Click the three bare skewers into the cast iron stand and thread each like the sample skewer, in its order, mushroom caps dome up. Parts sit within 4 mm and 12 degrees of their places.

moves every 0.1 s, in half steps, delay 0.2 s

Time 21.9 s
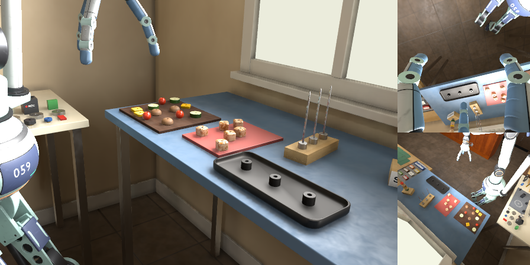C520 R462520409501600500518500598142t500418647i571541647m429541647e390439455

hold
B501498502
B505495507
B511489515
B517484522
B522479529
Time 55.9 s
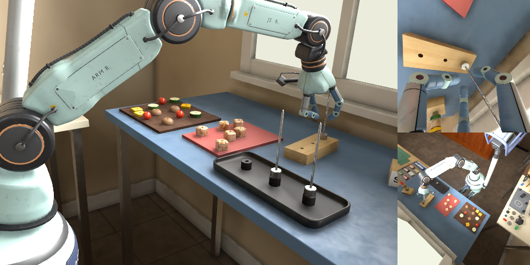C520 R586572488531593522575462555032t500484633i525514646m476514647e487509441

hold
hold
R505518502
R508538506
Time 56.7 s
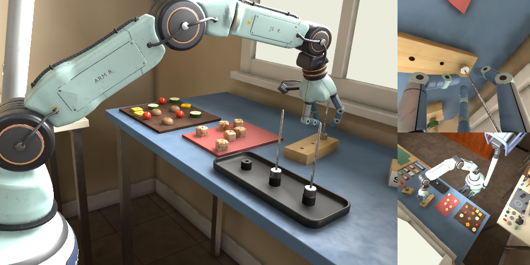C520 R588580490531592522575462555032t500484633i525514646m476514647e490513442

R503524503
R502516501
R502508501
hold
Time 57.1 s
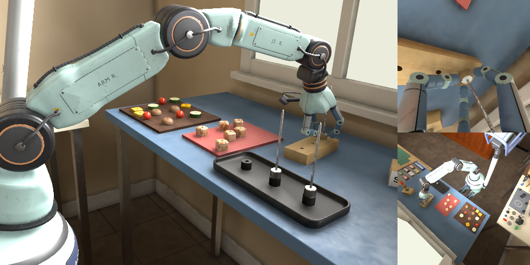C520 R589586491531592522575462555032t500484633i525514646m476514647e491515443

hold
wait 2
Ri496498501m505497500
hold
Ri495498501m505497500
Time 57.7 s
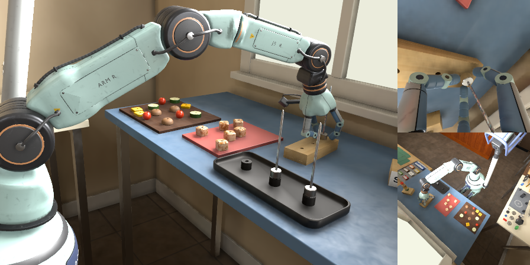C520 R590587491531592523574462555031t500484633i524514647m477514647e491516443

Ri494497500m506496499
Ri494496499
Ri495497499m506496499
Ri493496498m506496499
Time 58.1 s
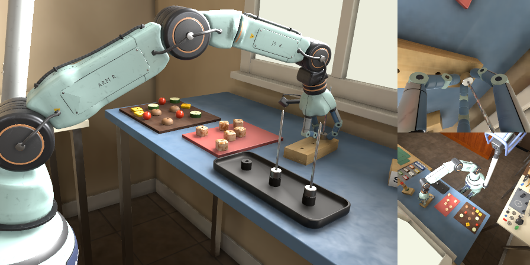C520 R590587491531592523574462555023t500484633i519511648m482510647e491516443

Ri492496497m507497499
Ri491496496m508497497
Ri489496496m510497496
hold
Ri489497496m511498496
R498498499
R498476499
R498454499
R489448491
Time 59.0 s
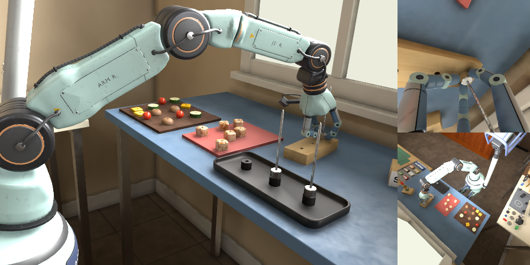C520 R590586491531592523574461555021t500484633i518509648m483509648e491515443

R472454479
R445472460
R422490444499500502500
R412498437
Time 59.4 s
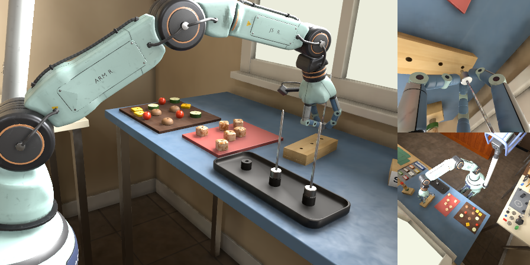C520 R585576488531592523574461555020t500484633i518509648m483508648e484504439

R410500436
R412502437
R412500437
R412500437
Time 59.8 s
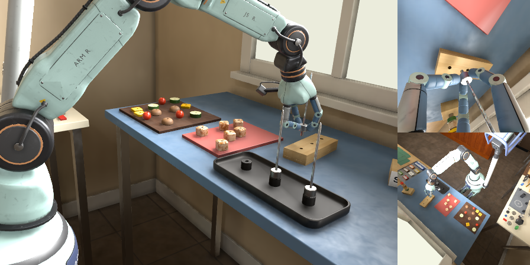C520 R569576476531592523574461554020t500484633i518508648m483508648e472490432

R412502437
R413502435
R416502439
R427504448501502503500
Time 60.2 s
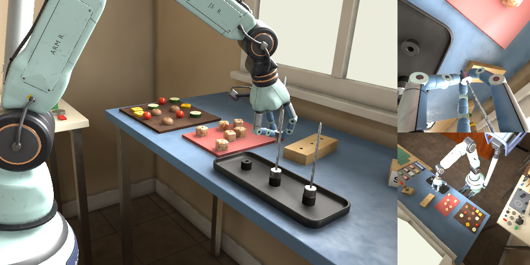C520 R547576460531592523574461554020t500484633i518508648m483508648e452477423

R445508460
R466510474
R480508485
R490504493
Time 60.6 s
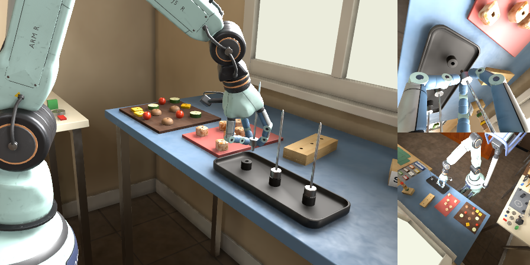C520 R534577450531592523575461553020t500484633i518508648m483508648e442473420

hold
hold
hold
hold
